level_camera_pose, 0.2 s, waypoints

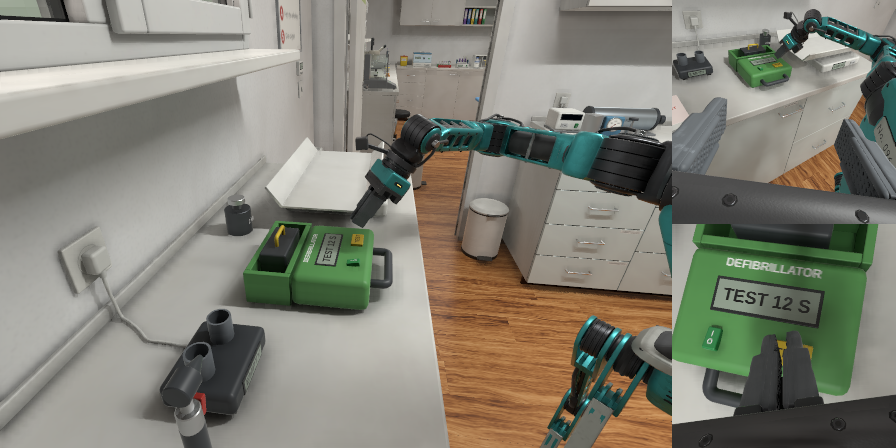R 52 341 677, -55 83 -12, -21 0 98, 8. L 524 84 215, -67 28 68, 72 2 70, 94. Camera 468, 0 46 89, 100 -1 0
R513585419445583488479500598008 L631521304433528568572502570094

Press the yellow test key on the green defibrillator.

R517575420445583488479500598048
